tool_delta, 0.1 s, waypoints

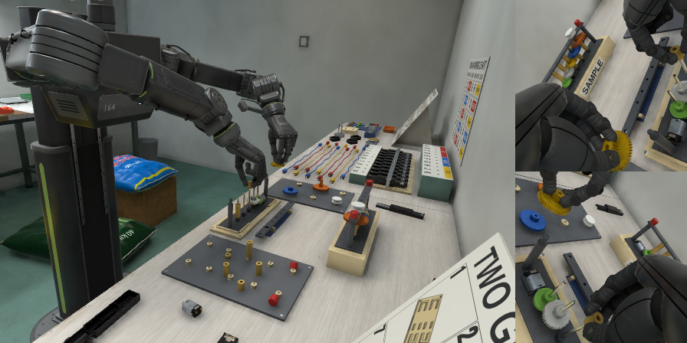R -3 287 751, 2 100 0, 100 -2 4, 5, tips 12 31 104, 20 48 105, 5 49 105, -8 35 50, -18 34 45. L 69 259 866, 0 100 0, -52 0 85, 6, tips 13 -31 104, 20 -49 105, 6 -49 105, -8 -35 50, -18 -34 45. Base. Camera 377, 2 33 95, 100 -6 0

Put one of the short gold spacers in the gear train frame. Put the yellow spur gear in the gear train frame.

R500499500497500500495t501504499i499497499m500498499r500500500l500500500 L500500500500500500494t500495498i499503499m500503499r500501501l500500501 B500500500
